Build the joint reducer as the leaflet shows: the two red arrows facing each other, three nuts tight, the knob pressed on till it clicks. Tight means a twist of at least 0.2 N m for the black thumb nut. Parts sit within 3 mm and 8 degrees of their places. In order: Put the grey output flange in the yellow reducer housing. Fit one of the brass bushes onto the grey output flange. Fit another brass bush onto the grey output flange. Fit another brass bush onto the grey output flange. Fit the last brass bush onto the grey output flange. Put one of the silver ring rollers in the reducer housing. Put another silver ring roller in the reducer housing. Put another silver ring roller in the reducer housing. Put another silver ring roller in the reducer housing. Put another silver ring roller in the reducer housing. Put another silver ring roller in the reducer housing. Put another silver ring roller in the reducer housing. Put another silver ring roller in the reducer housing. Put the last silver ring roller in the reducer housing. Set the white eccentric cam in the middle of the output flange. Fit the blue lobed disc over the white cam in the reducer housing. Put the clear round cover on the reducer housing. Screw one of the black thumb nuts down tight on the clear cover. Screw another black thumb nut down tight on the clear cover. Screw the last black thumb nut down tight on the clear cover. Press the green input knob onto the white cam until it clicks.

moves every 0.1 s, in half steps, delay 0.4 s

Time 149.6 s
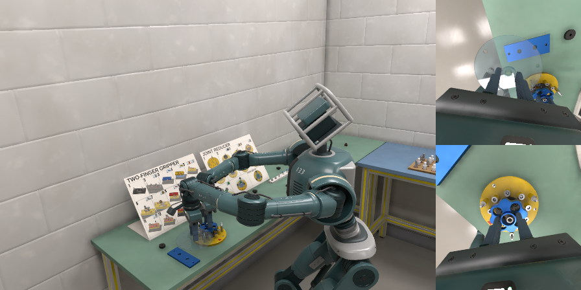C518 R476697579500600500461500592032e518647642 L465685537500600500467500595031e517626481

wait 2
R502502502
R502506502500498500500
R502508500
R502510500
R502514500
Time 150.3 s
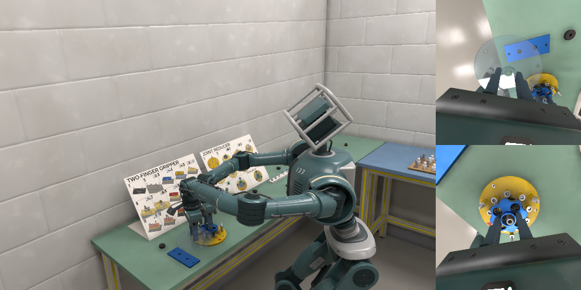C518 R476698579500600500461500592032e519648642 L465685537500600500467500595031e517626481

R500516500
R500516500
R500512500
R500506500
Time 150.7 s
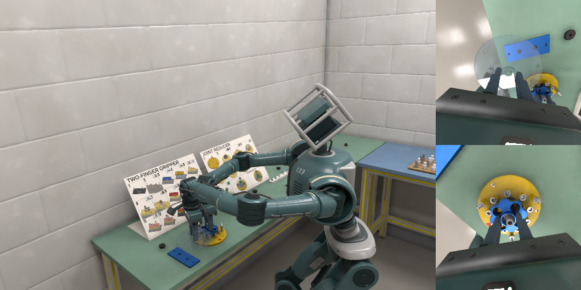C518 R477700579500600500460500592032e519649642 L465685537500600500467500595031e517626481

hold
hold
R500504500500500500510
R500504500500500500507
